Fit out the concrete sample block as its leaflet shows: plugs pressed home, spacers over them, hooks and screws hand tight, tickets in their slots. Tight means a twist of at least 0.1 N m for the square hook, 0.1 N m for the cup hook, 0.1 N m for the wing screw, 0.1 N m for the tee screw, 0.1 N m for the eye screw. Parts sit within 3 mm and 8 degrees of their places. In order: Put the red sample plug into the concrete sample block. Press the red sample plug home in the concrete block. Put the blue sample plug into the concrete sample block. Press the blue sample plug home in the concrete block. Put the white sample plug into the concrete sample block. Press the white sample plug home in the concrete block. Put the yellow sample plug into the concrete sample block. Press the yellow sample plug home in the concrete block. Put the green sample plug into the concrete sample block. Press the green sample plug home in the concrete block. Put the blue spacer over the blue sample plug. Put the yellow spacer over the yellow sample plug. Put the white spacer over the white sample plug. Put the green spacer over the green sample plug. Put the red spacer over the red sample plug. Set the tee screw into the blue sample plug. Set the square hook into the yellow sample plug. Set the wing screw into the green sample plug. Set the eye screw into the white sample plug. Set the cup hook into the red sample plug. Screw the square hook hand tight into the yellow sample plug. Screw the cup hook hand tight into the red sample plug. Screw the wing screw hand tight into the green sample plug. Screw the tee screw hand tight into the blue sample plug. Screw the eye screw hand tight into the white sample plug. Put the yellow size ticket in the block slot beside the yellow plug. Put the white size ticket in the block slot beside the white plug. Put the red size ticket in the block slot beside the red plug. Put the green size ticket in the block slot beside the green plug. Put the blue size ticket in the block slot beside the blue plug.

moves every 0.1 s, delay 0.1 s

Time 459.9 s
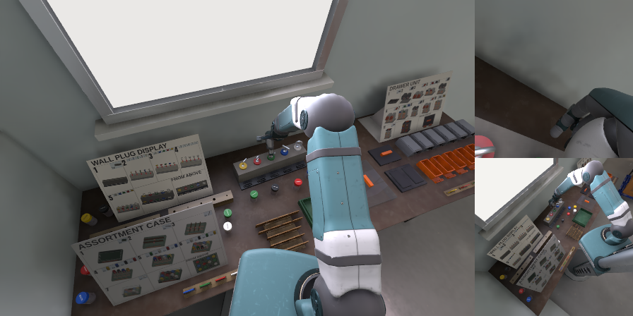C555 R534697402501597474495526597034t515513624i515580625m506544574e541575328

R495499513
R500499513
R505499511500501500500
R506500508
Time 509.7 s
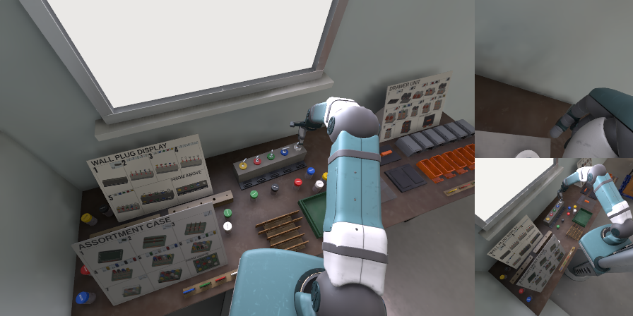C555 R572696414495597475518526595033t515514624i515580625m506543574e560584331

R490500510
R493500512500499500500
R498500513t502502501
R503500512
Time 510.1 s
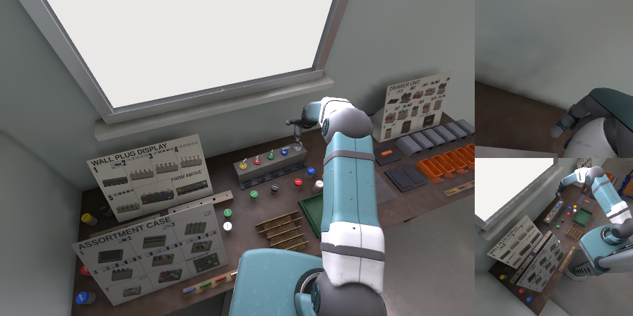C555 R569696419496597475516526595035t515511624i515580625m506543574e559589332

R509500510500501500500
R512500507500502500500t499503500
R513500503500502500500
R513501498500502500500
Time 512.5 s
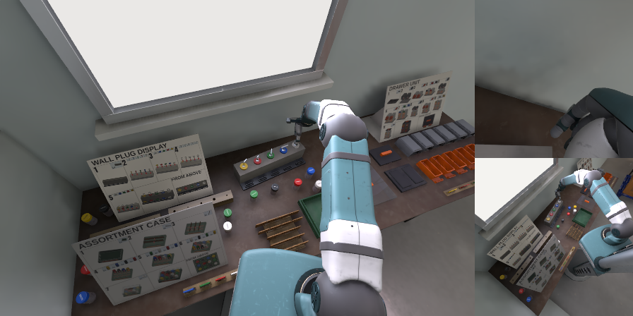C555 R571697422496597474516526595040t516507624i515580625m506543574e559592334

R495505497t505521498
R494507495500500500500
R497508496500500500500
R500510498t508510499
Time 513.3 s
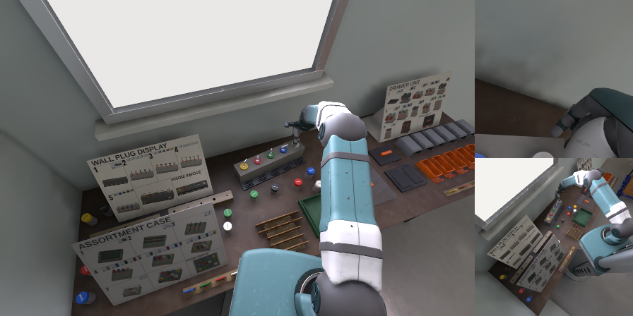C555 R569701419496597474515526595028t517519624i515581625m506543574e559592334

Rt504504500
R500507500t504504500
R501503500t504503500
R501498501
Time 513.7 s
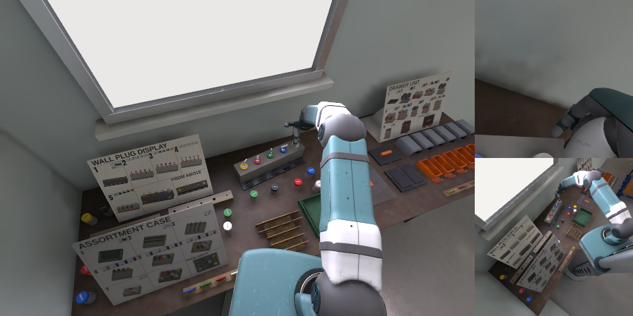C555 R569701420496596474515526595029t517518624i515581625m506543574e559592334

R500488502t503501500
R499477501501499500500t500499500
R499472498503495498500t498497500
R500475495505490495500t496496500
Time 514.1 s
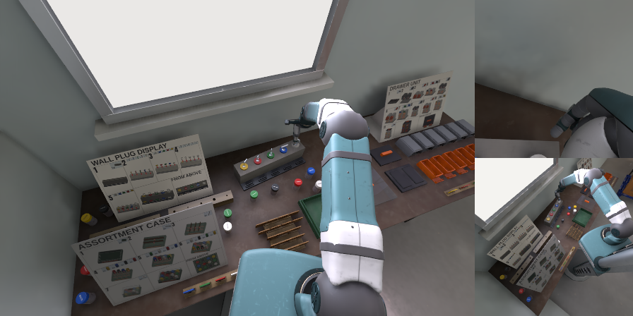C555 R569694419497597475514525596029t519518624i515581625m506543574e558585331

R501483492508485491500t496496500
R501491488511480488500
R501494484512478486500
R502494482511479485500
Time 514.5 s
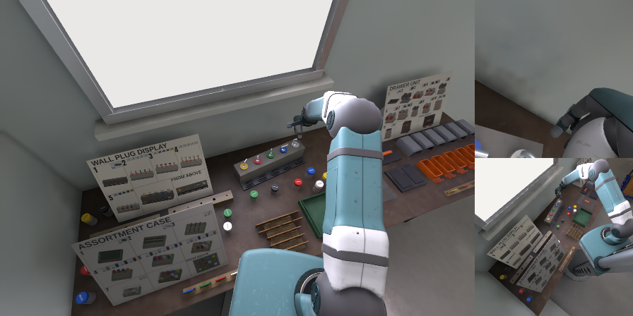C555 R570688416516598490492511599033t515514624i515581625m506543574e557573326

R503495483511480484500
R504497484510482484500
R503499487508486487500
R502500491505491491500
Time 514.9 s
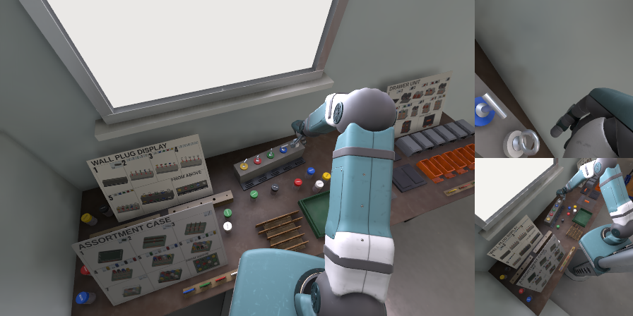C555 R572685409539591513465501594033t515514624i515581625m506543574e556566322

R501500496503496495500
R501500499
R501500500500500500500
hold
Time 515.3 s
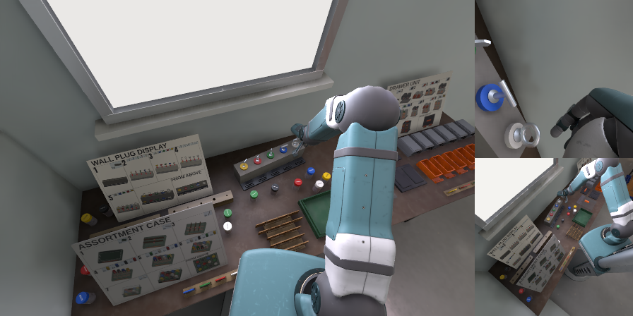C555 R572685408544588519460500592033t515514624i515581625m506543574e556566322

R500500500t500506500i500494500
Rt500512500i500488500
Ri500488500
Rt500503500i500497500m500500499
Rt500502500i500497500m500501500
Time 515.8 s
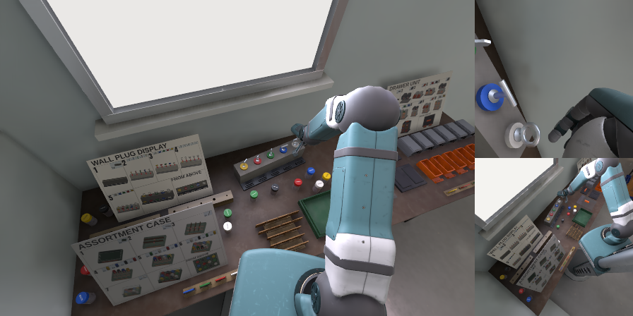C555 R572685408544588519460500592017t515524624i515570626m506543574e556566322

Ri500496500
Rm500500498
Rt500502500m500499500
Ri500501500m500500501
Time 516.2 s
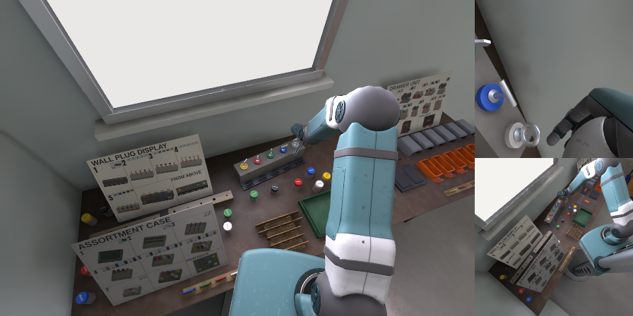C555 R572685408544588519460500592015t515525624i515566626m506544573e556566322

R501501502499504504500i500501500
R502502504499510509500
R503502506498515513500
R503502507497518516500
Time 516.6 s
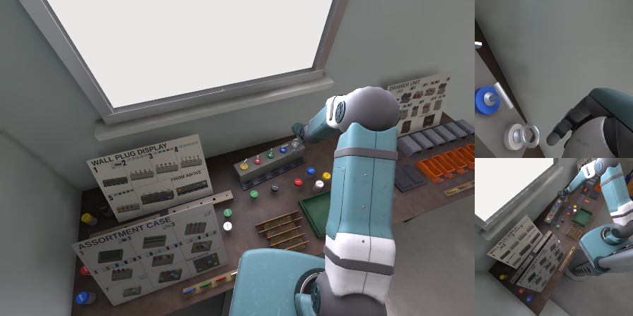C555 R572686409537592514469498595014t515526624i515567626m506544574e557567323

R503503507497519517500
R503503508498520517500
R503503508498520516500
R502505507498518514500
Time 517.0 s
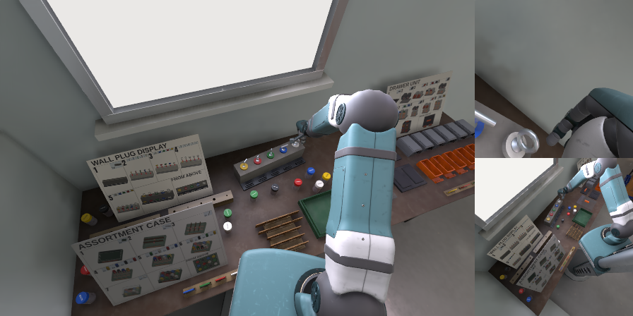C555 R573687412515599503499497600014t515526624i515567626m506544574e559570324

R501510505499512509500
R501514502500506504500
R501513498500502502500
R500509496
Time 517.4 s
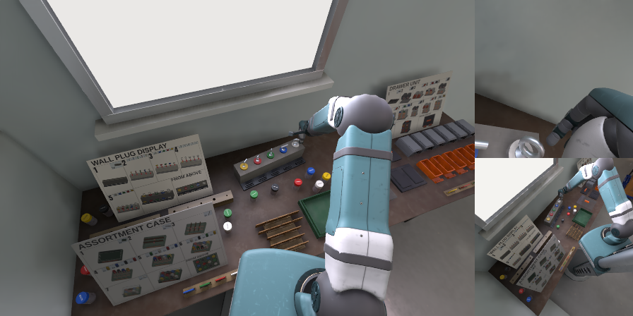C555 R573692413503600500515500599014t515526624i515567626m506544574e560574326

R499506495500500500500
R499503495
R499503495
R499503496
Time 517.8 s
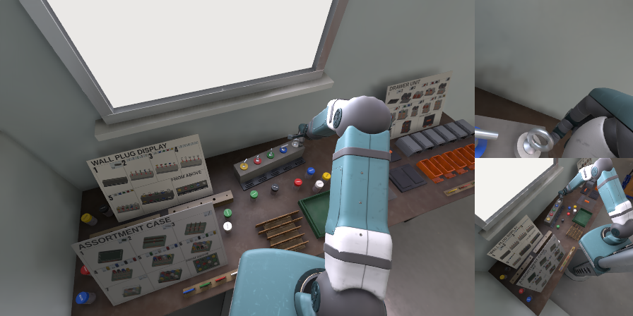C555 R573694411503600500515500599014t515526624i515567626m506544574e560575327

hold
hold
hold
R500500498
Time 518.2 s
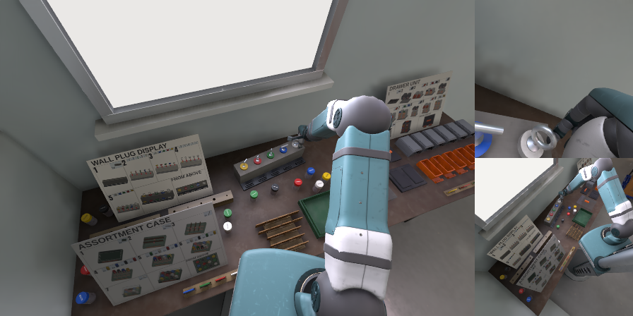C555 R572695411503600500515500599014t515526624i515567626m506544574e560575327

R500500497
R499500497
R499501497i500499499
hold
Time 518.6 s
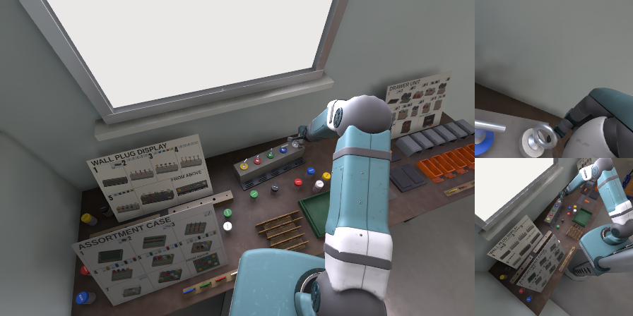C555 R572695410503600500515500599015t515526624i515569626m506544575e560574326

Ri500497499
R500500499
hold
R500500499i501496500
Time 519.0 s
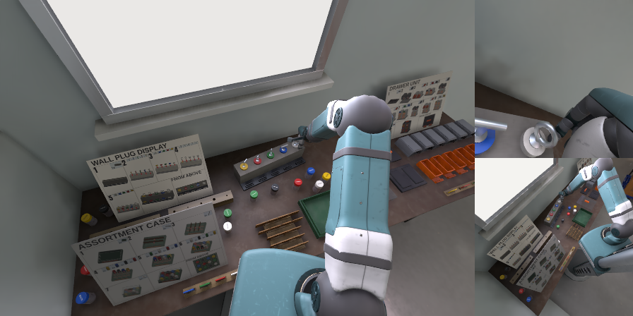C555 R572695409503600500515500599015t515526624i515569625m506544575e560574326

R500499500
R501496505
R501492508
R500485505i499500500
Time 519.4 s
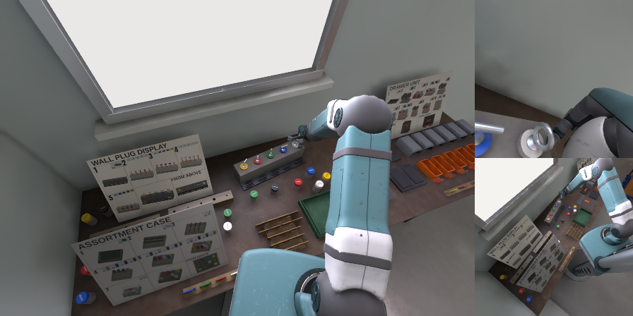C555 R572694411503600499515500599013t515526624i516566625m506544575e560574326

R500479502i499501500
R500480500i499502500
R500485500i500501500
R500491501
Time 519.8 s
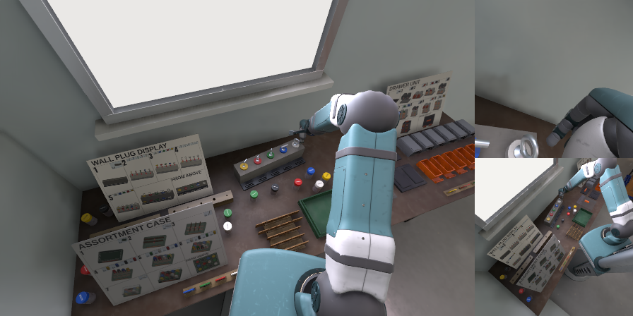C555 R572686412503600500515500599014t515526624i515567625m506544575e559569324

hold
hold
R498500499500499500500
R489498495501495497500
